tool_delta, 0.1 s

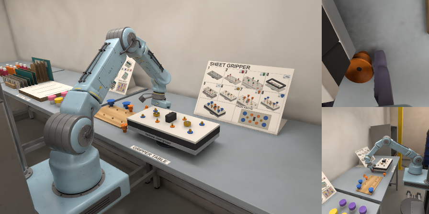R -46 492 1138, -18 97 -16, -69 -1 72, 42. Base. Camera 1370, -1 37 93, 100 4 0

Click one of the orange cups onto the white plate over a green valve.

R500497503500500500480 B500500500
